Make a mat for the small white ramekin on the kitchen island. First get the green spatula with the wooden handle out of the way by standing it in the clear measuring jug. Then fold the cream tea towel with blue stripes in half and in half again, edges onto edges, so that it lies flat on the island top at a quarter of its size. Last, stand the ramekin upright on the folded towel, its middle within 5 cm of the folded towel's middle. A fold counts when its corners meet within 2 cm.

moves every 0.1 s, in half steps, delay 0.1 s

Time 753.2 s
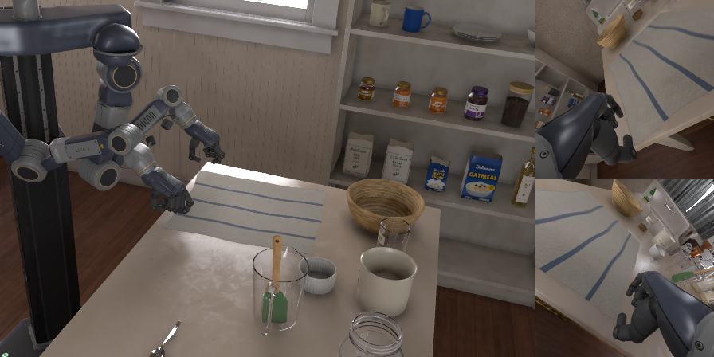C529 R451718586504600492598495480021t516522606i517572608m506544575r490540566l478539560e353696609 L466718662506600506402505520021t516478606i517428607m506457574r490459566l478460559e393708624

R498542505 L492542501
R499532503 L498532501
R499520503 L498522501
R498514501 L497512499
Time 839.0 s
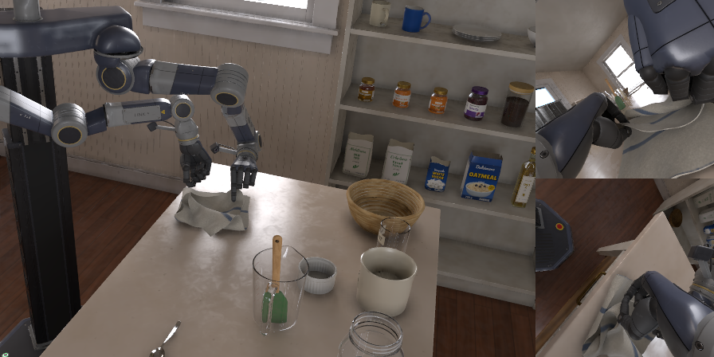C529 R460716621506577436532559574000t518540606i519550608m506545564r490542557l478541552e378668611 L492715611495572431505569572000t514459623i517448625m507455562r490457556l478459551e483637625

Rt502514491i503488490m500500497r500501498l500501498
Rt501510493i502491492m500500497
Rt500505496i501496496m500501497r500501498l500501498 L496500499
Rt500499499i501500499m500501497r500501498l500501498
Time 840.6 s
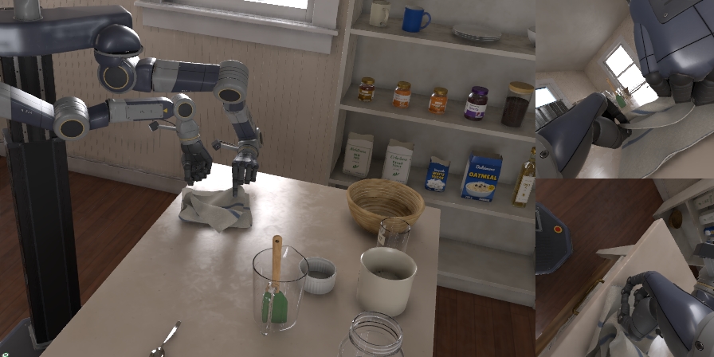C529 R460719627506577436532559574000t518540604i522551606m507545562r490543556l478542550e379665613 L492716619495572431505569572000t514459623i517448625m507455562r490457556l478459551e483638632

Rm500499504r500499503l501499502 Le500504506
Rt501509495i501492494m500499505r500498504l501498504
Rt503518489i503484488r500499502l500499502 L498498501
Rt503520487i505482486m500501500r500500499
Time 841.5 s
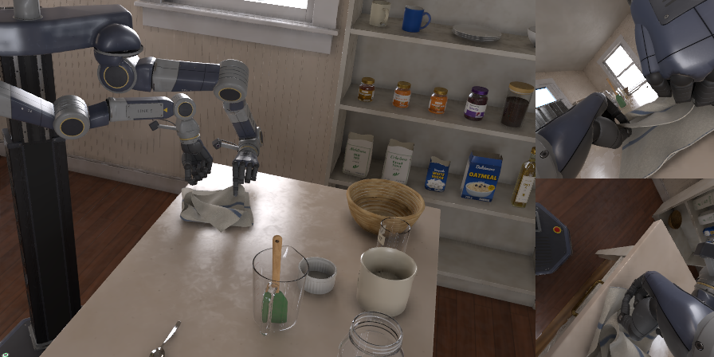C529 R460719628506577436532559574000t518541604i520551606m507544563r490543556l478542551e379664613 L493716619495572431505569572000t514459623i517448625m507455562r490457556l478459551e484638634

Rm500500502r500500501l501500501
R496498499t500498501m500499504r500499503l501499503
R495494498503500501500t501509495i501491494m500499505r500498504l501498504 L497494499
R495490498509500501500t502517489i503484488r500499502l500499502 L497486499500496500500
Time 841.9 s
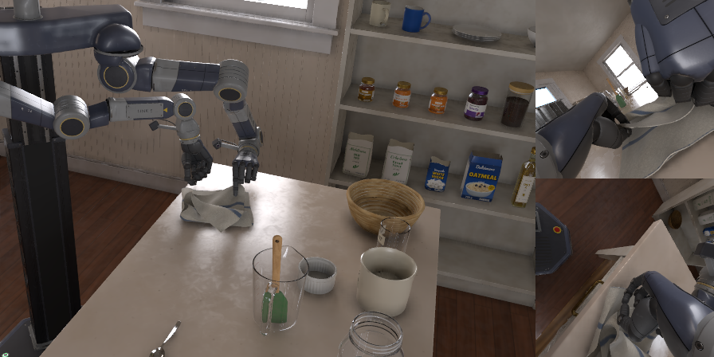C529 R460719627506577436532559574000t518538605i520553607m507545563r490543556l478542551e379664613 L493716619495572431505569572000t514459623i517448625m507455562r490457556l478459551e484638634

R497480497517500500500t503520486i504483486m500501500r499500500l500500499 L497476497500492500500
R498470494525500500500t503516490i504486490m500500497r499501497 L498466494500490500500
R496464493532500500500t502511493i503491494m500500497l500501498 L499458496498488501500e498460501
R494464496532500502500t501506496i502495497m500500497r500501498l500501498 L497456499498488501500
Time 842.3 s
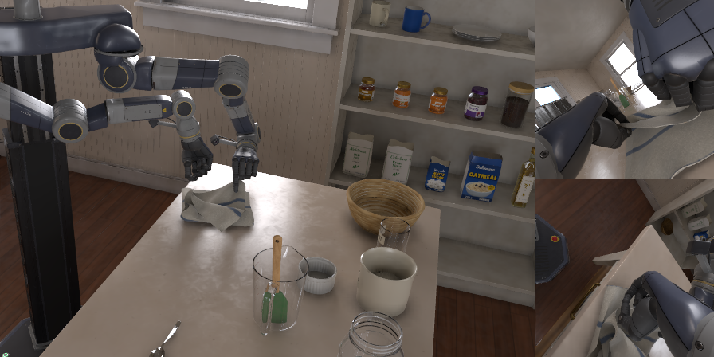C529 R460715627505584446532550581000t518540604i520551606m507545565r490542557l478541552e379666612 L493712619498572431502569572000t514459623i517448625m507455562r490457556l478459551e483633632

R497470499526500502500t500501499i501499500m500501497r500501498l500501498 L496464501500490500500
R498478501519500500500t500498500i500502501r500501498 L497476503500492500500
R498488501511500501500i498503502m500500502r500500501l501500501 L499486503
Rm500499504r500499503l501499503
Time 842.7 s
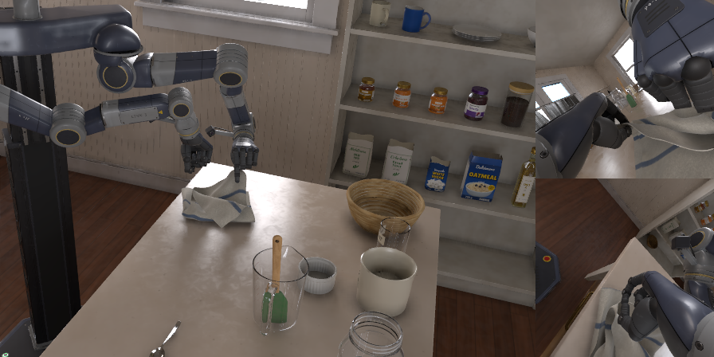C529 R460709627505593465531532589000t518539604i521551606m507545561r490543555l478542550e378668610 L493704618504572431496569572000t514459623i517448625m507455562r490457556l478459551e483626631

R496498501t501509495i501492495m500499505r500499504l501498504
Rt503518489i503484488l501499502
Rt503519487i505483486m500501500r500500499l500500499
Rt502514491i504487490m500500497r500501497
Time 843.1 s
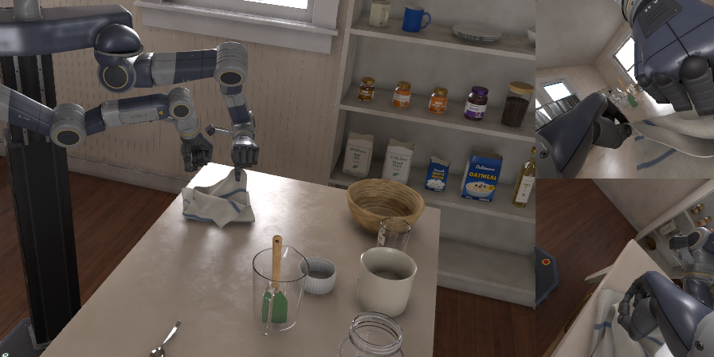C529 R460708627504594466531531590000t518541604i519551606m507544566r490542559l479540553e379668610 L493703619504572431495569572000t514459623i517448625m507455562r490457556l478459551e483625631

Rt502510494i503490494m500500497l500501498
Rt501505497i502495497m500500497r500501498l500501498
Rt500500499i501499500m500501497r500501498l500501498
Rt499497501i500502501
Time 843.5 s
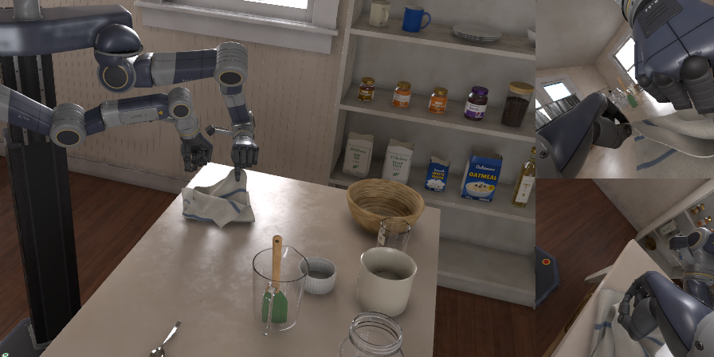C529 R460708627504594466531531590000t518541604i520551606m507544562r490543556l478542551e379668610 L493703619504572431495569572000t514459623i517448625m507455562r490457556l478459551e483625631

R494496494502504499500t499493502i498506502m500499501r500499501l500499501 L496496501
R491494486506510498500t499485503i498516502m500497507r500499504l501498505
R486492473511518496500t499480502i497523501m499499512r500497507l501497509 L497494503
R483490462515524495500i497519500r500498506e479532501 L498492505e499494511
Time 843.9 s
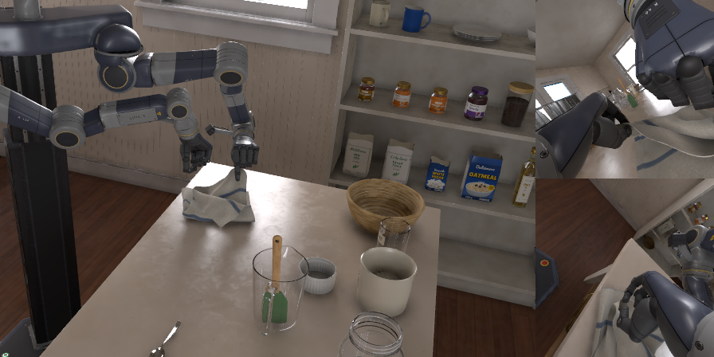C529 R459708626504595468535529589003t517533606i520558608m507543563r490542556l478541551e378670610 L493703619504572431495569572000t514459623i517448625m507455562r490457556l478459551e483625631

R481486451517528494500i498509499m500501506r500499503 L498492505e499494511
R479486450519530493500t500498499m500500503r500500502l501500502 L498492505e499496511
R479490446519530493500r500500502 L498494507
R482492441520530495500i500499500r500500502 L498494507
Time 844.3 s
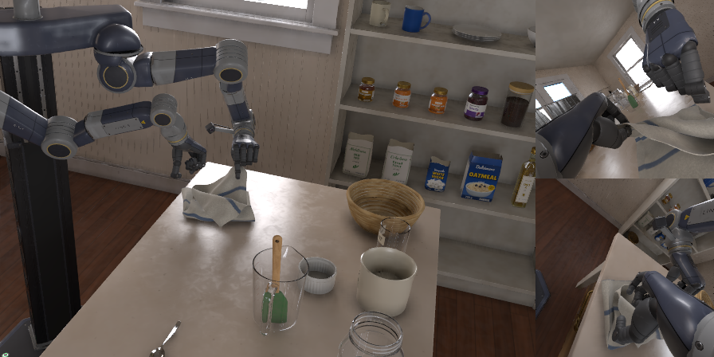C529 R456705616503598481554515583027t516518607i517576608m506543574r490541562l479539559e372678609 L493702620504572431495570572000t514459623i517448625m507455562r490457556l478459551e483623633

R484494434520532495500r500500502 L498494507
R484498429517532494500r500500502 L498494505
R484500429517530494500t500501500 L498494505
R485498433517526494500i499499500 L498494505e499496511
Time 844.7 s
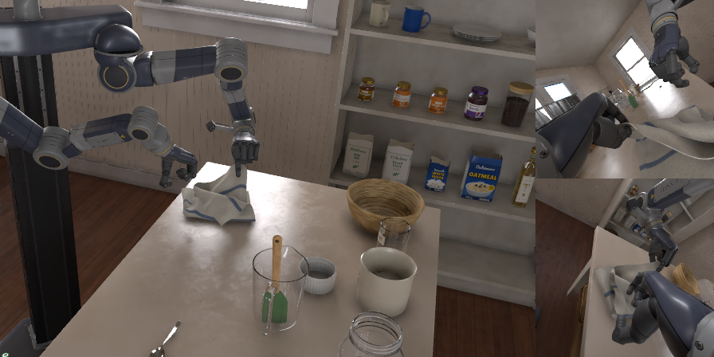C529 R453704602504600495573501569026t517518606i517575608m506543574r490540565l479539560e368685606 L493701621504572431495569572000t514459623i517448625m507455562r490457556l478459551e482623634

R489498449513520495500
R491500469508514497500 L497498503
R494500487 L497498503
hold
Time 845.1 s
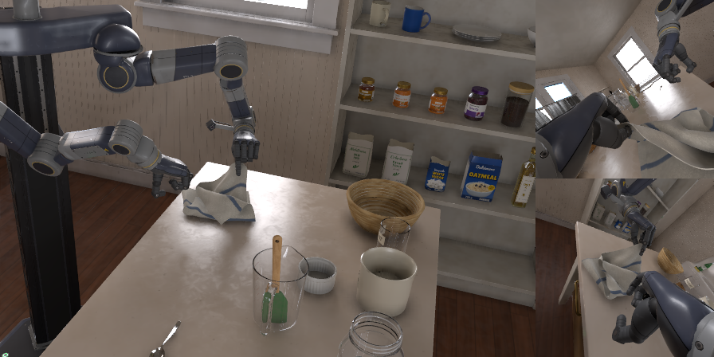C529 R451704591507600504583492556025t517519606i516574608m506543574r490541566l479539560e366688604 L493700621504572431495569572000t514459623i517448625m507455562r490457556l478459551e482622635

R496498501500500500500
hold
hold
L499502503
L499508504
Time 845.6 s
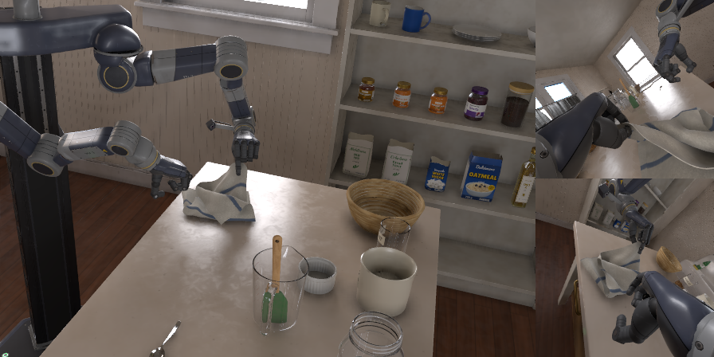C529 R451704590507600505583491555025t517519606i516574608m506543574r490541566l479539560e366688604 L494700622504572431495569572000t514459623i517448625m507455562r490457556l478459551e482622635

L500518506
L501526510
L501530510
L501530510
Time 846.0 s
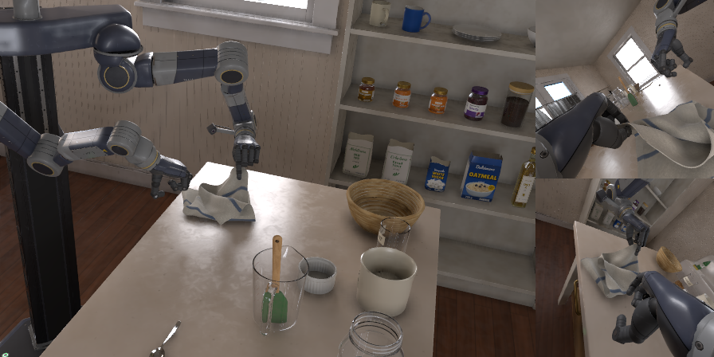C529 R451704590507600504583492555025t517519606i516574608m506543574r490541566l479539560e366688604 L494705623504572431495570572000t514459623i517448625m507455562r490457556l478459551e483626636

L499530509
L498528507
L498526507
L496524508
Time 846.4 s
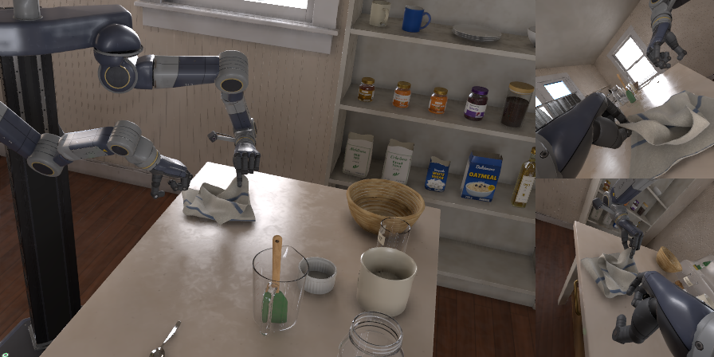C529 R451704590507600504583492555025t517519606i516574608m506543574r490541566l479539560e366688604 L495712625504572431495570572000t514459623i517448625m507455562r490457556l478459551e483633639

L496518506
L497510503
hold
L498500501
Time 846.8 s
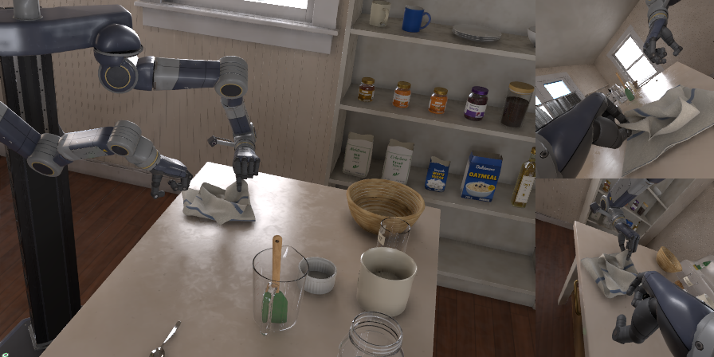C529 R451704590507600504583492555025t517519606i516574608m506543574r490541566l479539560e366688604 L495716626504572431495570572000t514459623i517448625m507455562r490457556l478459551e483637640

hold
hold
R503500508500504500500t500503500i500496500e499496511
R506500517501512497500t500504500i500495500
R513502531501520496500
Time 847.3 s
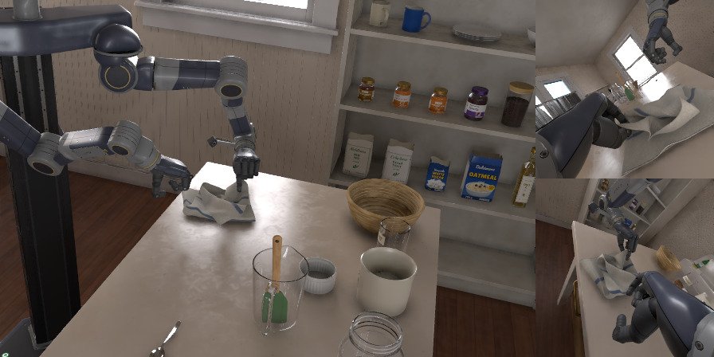C529 R451705591507600505584491553022t516521606i517572608m506543574r490541566l479539560e366688604 L495716626504572431495569572000t514459623i517448625m507455562r490457556l478459551e483637640

R518504545501528496500i500498500
R522504552500534494500t500501500
R523502554500536494500t500499500i500499499
R523502555500536494500t501504499i501495498m500500498r500500499l500501499
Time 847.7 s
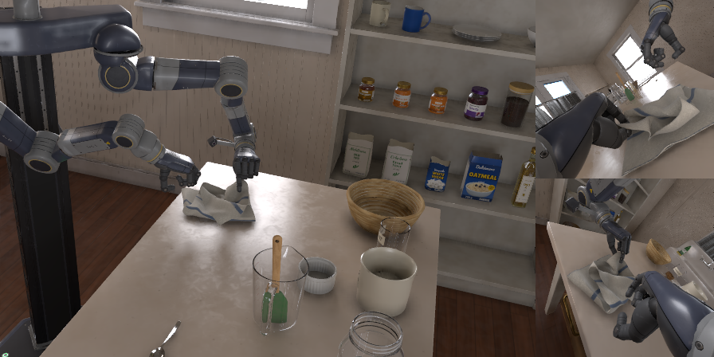C529 R456706601512599503594488532018t517523606i517569608m506543574r490541566l479539560e361689610 L495716626504572431495569572000t514459623i517448625m507455562r490457556l478459551e483637640

R523504555502534493500t500501500i500501500m500501500r500500501l500501500e482506515
R523504554502534493500i500502501r500500501e487510500
R525506553500536494500t500499501m500500501l500500501e497506497
R526510557502536493500e503498497
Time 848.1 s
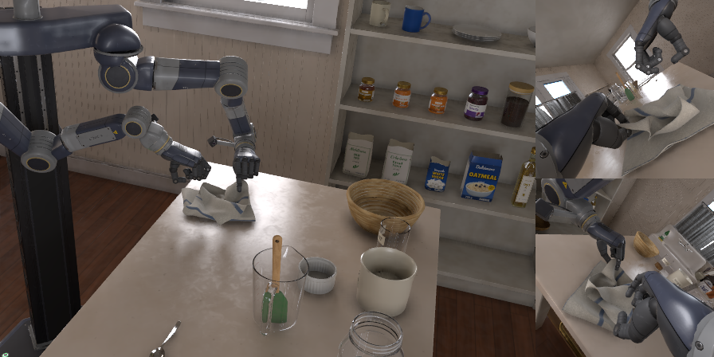C529 R462707613517599500598483506017t517524606i517569608m506544574r490540566l479540559e357691614 L495716626504572431495569572000t514459623i517448625m507455562r490457556l478459551e483637640

R526514557502534493500e511494496
R521526550501522496500e515496488
R516538539501510497500e511498490
R508542525e504498494
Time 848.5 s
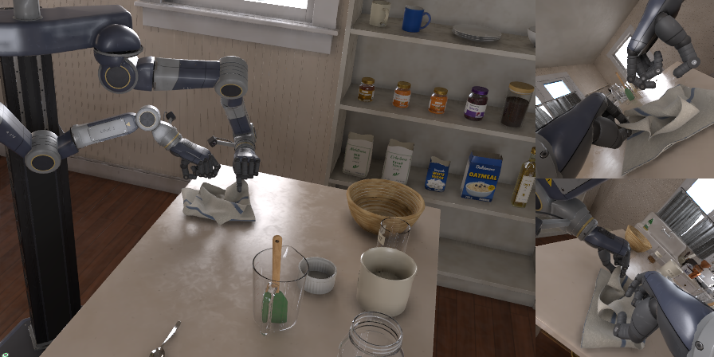C529 R468712625520598496597480486017t517524607i517570608m506543574r490541566l479539560e359690613 L495716626504572431495569572000t514459623i517448625m507455562r490457556l478459551e483637640

R503538516502502499500
R500532506
R497528503 L496498501
R496520501
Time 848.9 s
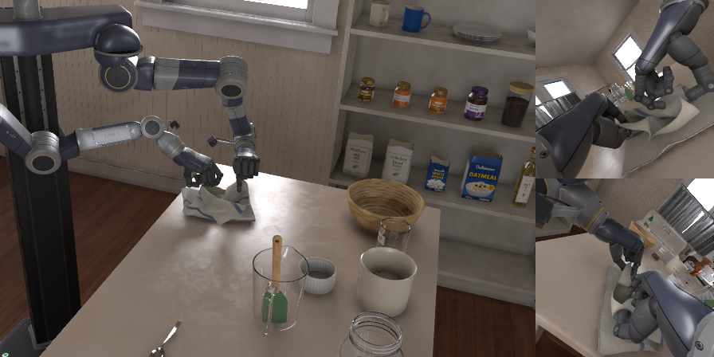C529 R469720627520598497597480485017t517524607i517570608m506543574r490541566l479539560e359691612 L495716626504572431495569572000t514459623i517448625m507455562r490457556l478459551e483637640

R498510501
hold
R496500499
hold
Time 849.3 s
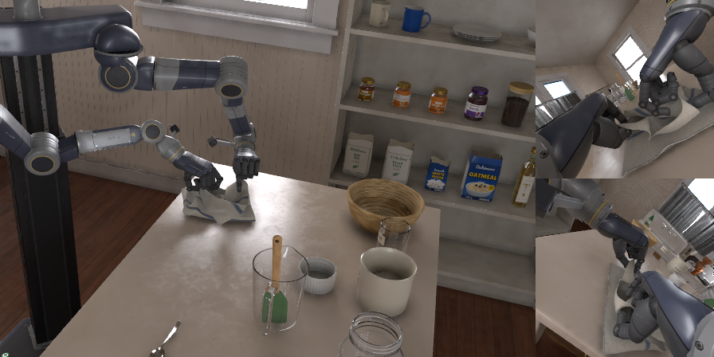C529 R469723627520598497597480485017t517524607i517570608m506543574r490541566l479539560e359691611 L495716626504572431495569572000t514459623i517448625m507455562r490457556l478459551e483637640

hold
Rt500504500i500496500
Rt500505500i500495500
R499500503i500495500
Ri501495500
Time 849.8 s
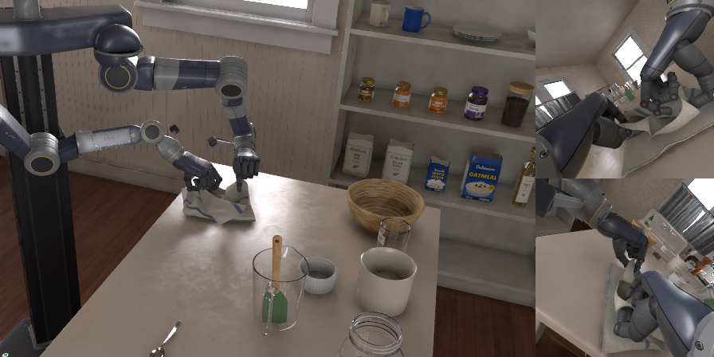C529 R469723627520598497597480485013t517527607i517567608m506543574r490541566l479539560e358691611 L495716626504572431495569572000t514459623i517448625m507455562r490457556l478459551e483637640

Rt501501500i501495500
Rt501502500i501495500
Rt500503500i500495500
Rt500504500i500495500
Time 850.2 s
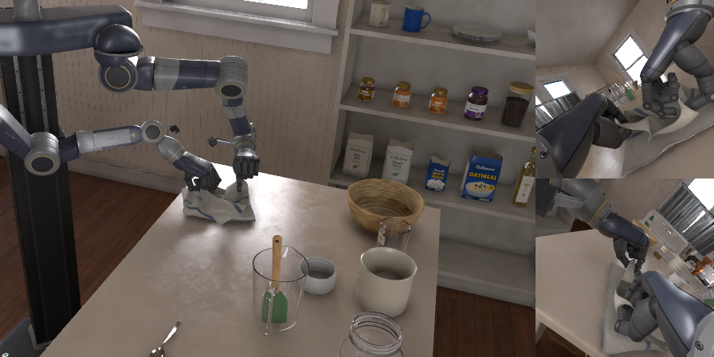C529 R469723628520598497597480485007t518530607i518561608m506543574r490541566l479539560e359691611 L495716626504572431495569572000t514459623i517448625m507455562r490457556l478459551e483637640

Rt500504500i501495500
Ri501494500
Rt500503499i501494499
Rt500503500i500495499
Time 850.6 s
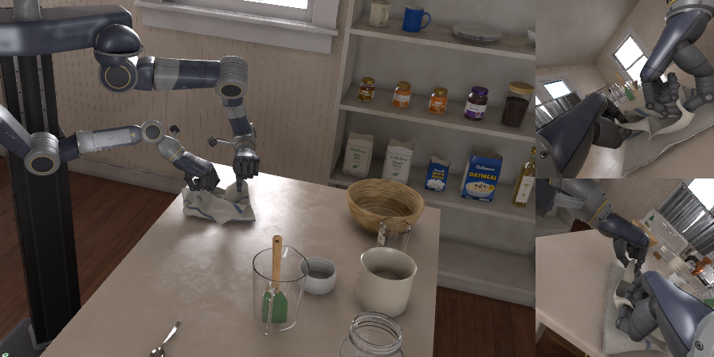C529 R469723628520598497597480485000t518534607i519555608m506543574r490541566l479539560e359691611 L495716626504572431495569572000t514459623i517448625m507455562r490457556l478459551e483637640

Rt500504499i501495498
Rt500504500
Rt500505499
Rt501509495i501492494m500500499r500500498l500500499
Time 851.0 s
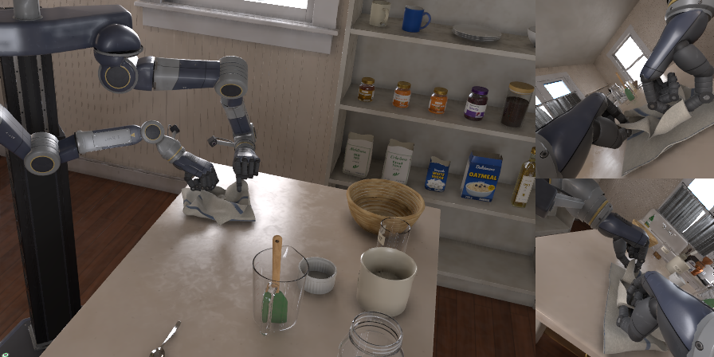C529 R469723628520598497597480485000t518536607i520551608m506543574r490541566l479539560e359691611 L495716626504572431495569572000t514459623i517448625m507455562r490457556l478459551e483637640

Rt502517488i503484487m500500497r500500497l500500497
Rt503524483i504478481l501500497
Rm500500497r500500497
Rt503523484i505479483m500500497r500500497l501501498
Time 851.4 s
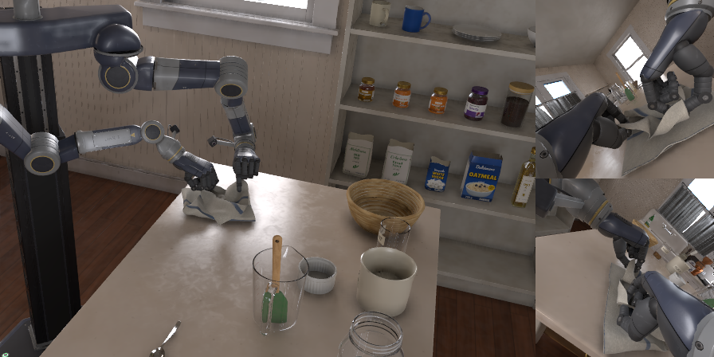C529 R469723628520598497597480485000t518538606i520551608m506544572r490540564l479540557e359691611 L495716626504572431495569572000t514459623i517448625m507455562r490457556l478459551e483637640

Rm500500497r500500497l500500498
R496500501m500500497r500500497l500500498
R497500503m500500497r500500497l500500498
Rm500500497l500501498
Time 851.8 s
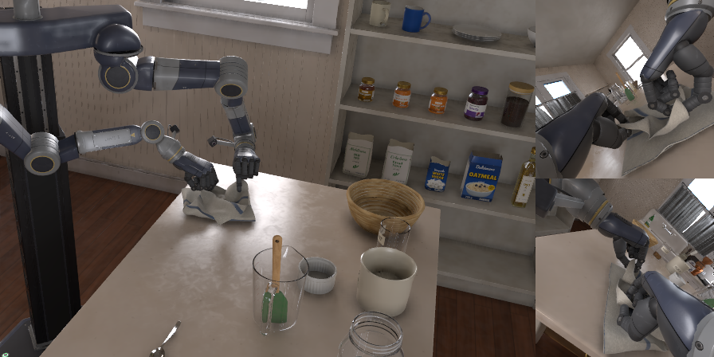C529 R469723628520598497597480485000t518538606i519551608m506544568r490540560l479540555e359691611 L495716626504572431495569572000t514459623i517448625m507455562r490457556l478459551e483637640

Rm500500497r500501497l500501498
Rm500500497l500501498
Rm500501498
Rr499501499l500501499
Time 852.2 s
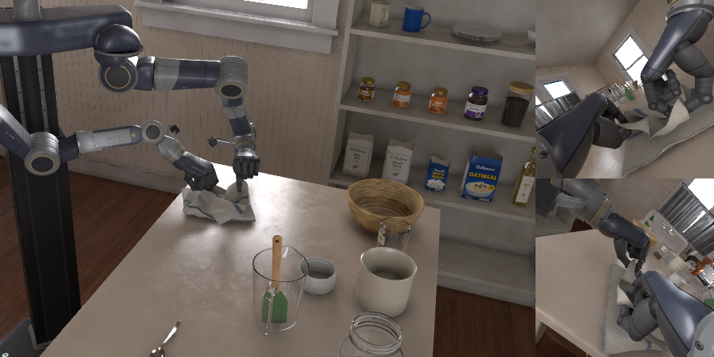C529 R469723628520598497597480485000t518538606i519551608m506544564r491541557l478541552e359691611 L495716626504572431495569572000t514459623i517448625m507455562r490457556l478459551e483637640

Rm500501499
Rr499502499
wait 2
R495494498500496500500
R494486496499490503500 L498496501
R494476489500482506500 L497492499
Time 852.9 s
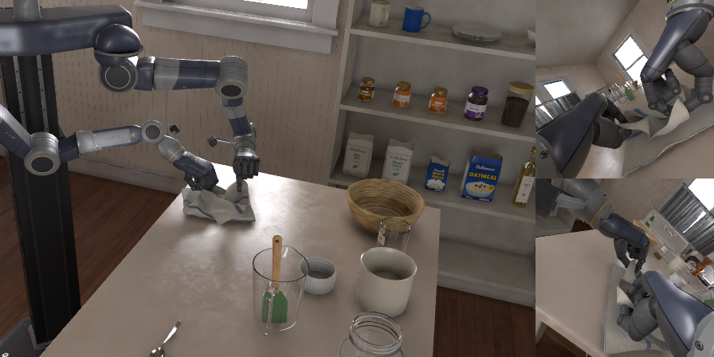C529 R469723628520598497597480486000t518538606i519551608m506545562r490543556l478542551e358691611 L495716626504572431495569572000t514459623i517448625m507455562r490457556l478459551e483637640

R492466484501474508500 L497492499
R492460482499470509500 L497492499
R492458482499468509500e513490494 L497490499e500492506
R493462481499466509500e526482489 L496492499
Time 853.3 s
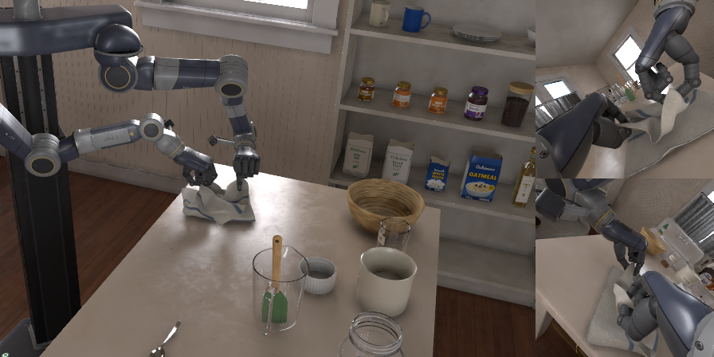C529 R468716625514599500599486504000t518538606i519551608m506545562r490543556l478542551e361691609 L495715625504572431495569572000t514459623i517448625m507455562r490457556l478459551e483636639

R494466477499466509500 L496492501
R495468472498466507500 L497492499
R493472468498466505500
R495472468498466505500 L497494499
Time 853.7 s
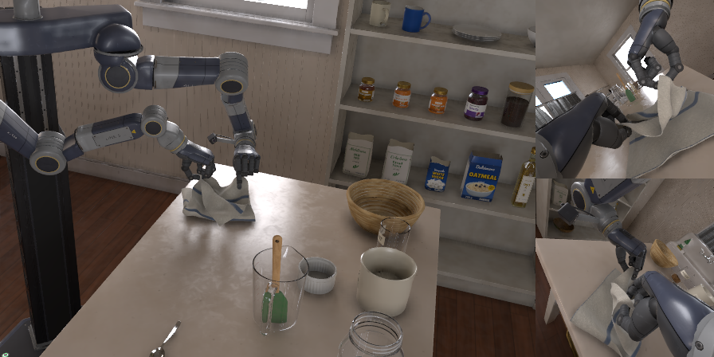C529 R467708619508600502595492529000t518538606i519551608m506545562r490543556l478542551e366687605 L495714625504572431495569572000t514459623i517448625m507455562r490457556l478459551e483634640

R496474470498466505500 L497492499
R496474470498466505500 L497494499
R493474468498466505500 L497494499
R494474470498468505500 L497494499
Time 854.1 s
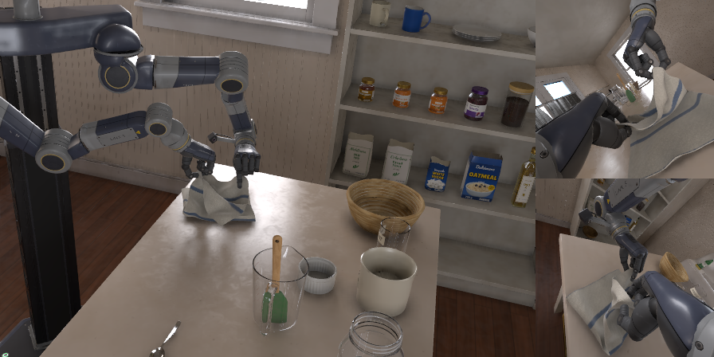C529 R467703612504600501584496553000t518538606i519551608m506545562r490543556l478542551e373682600 L495713625504572431495569572000t514459623i517448625m507455562r490457556l478459551e483633639

R495476474498472505500 L497494499
R495482480498480505500
R496490489499486503500
R496496495
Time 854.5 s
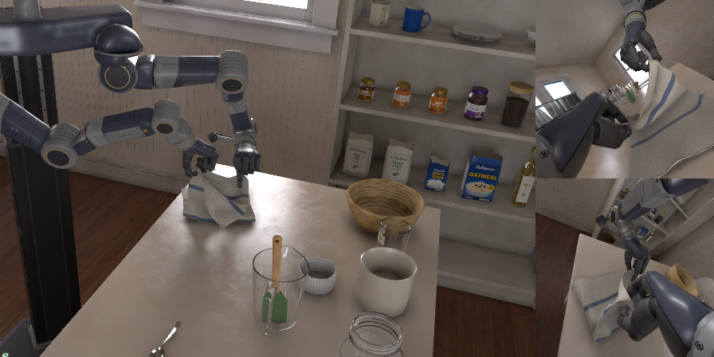C529 R466698606500600500572500570000t518538606i519551608m506545562r490543556l478542551e379675595 L495712624504572431495569572000t514459623i517448625m507455562r490457556l478459551e483633639

hold
R496498501
hold
hold
R497496491 L497494497
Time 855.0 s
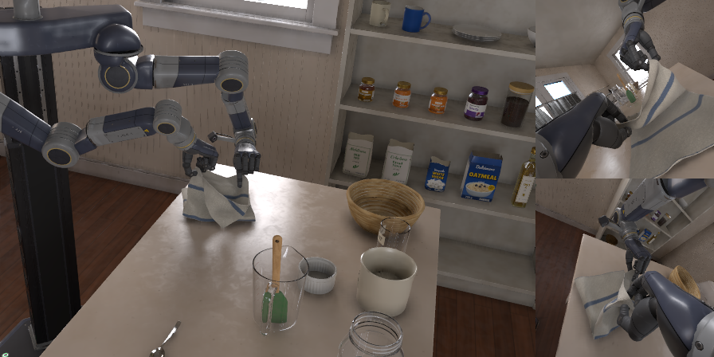C529 R466698605500600500569500572000t518538606i519551608m506545562r490543556l478542551e380675594 L495712624504572431495569572000t514459623i517448625m507455562r490457556l478459551e483633639

R497492480 L497488492
R495486461 L497482486
R495482449 L498476482
R492480458499498503500 L499476484
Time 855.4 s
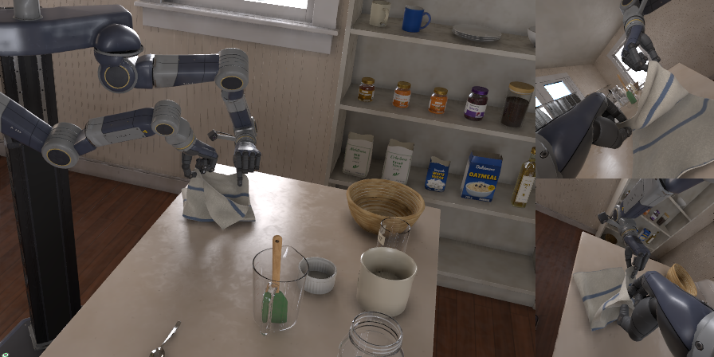C529 R466696599500600500570500572000t518538606i519551608m506545562r490543556l478542551e381674592 L495709622504572431495569572000t514459623i517448625m507455562r490457556l478459551e483631637

R488482483495494504500i505479482 L496480489
R484490527492490507500 L496488499
R482498563489488510500 L499496509499500498500
R481508579485486512500e502486537 L498502513
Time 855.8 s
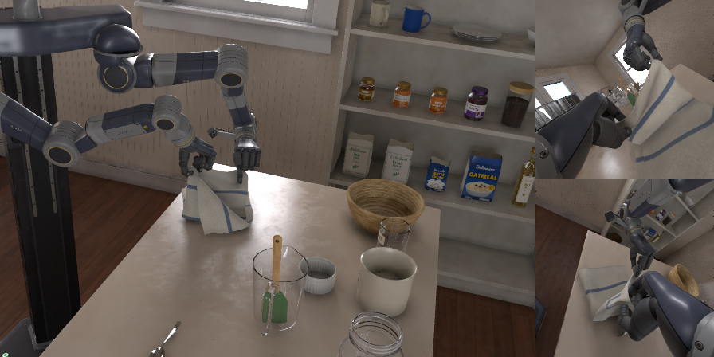C529 R463693599495600495565507575000t518538606i519551608m506545562r490543556l478542551e382671590 L495706620504572431495569572000t514459623i517448625m507455562r490457556l478459551e483627634

R482516576485486512500e502484537 L496506514
R482530565485484512500 L496512512
R485542554483482512500 L495516510e501514521
R486546545482484510500 L497518510e500514519
